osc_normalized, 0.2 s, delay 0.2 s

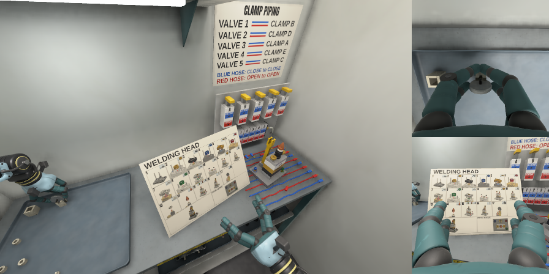R 358 -64 1011, 77 64 7, 64 -77 0, 112, tips 19 -66 131, 19 66 131, -19 66 131, -19 -66 131. L 360 684 906, 13 7 -99, 51 -86 0, 0, tips 19 5 131, 19 -6 131, -19 -27 131, -19 28 131. Base. Camera 136 16 1475, 77 12 -62, 16 -99 0

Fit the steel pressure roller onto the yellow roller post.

[0.000, 0.000, 0.000, 0.000, 0.000, 0.000, -1.00, 0.000, 0.000, 0.000, 0.000, 0.000, 0.000, 0.000, 0.000, 0.000, 0.000, 0.000, 0.000, -0.003, -0.007, 0.038, 0.000, 0.000, 0.000, 1.00, 0.000, 0.000, 0.000, 0.000, 0.000, 0.000, 0.000, 0.000, 0.000, 0.000, 0.000, 0.000, 0.000, 0.000, 0.000]
